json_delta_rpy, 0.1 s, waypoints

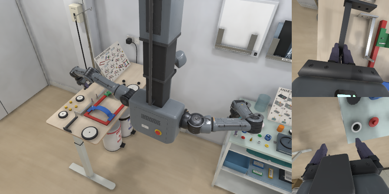R 436 -438 865, 0 0 -100, 0 -100 0, 94. L 229 869 956, 36 -11 -93, 1 -99 12, 15. Base. Camera -884 -430 2228, 65 38 -66, 50 -87 -1

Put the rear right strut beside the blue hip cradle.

{"right": {"position": {"x": -2.7, "y": 31.7, "z": 12.9}, "rotation": {"roll": 5.5, "pitch": -5.0, "yaw": 9.3}}, "left": {"position": {"x": 24.2, "y": -85.7, "z": 32.1}, "rotation": {"roll": -8.3, "pitch": -2.6, "yaw": -5.8}, "grip": 0.00}, "base": {"forward": -0.1, "left": 0.0, "turn_left": 0.0}}
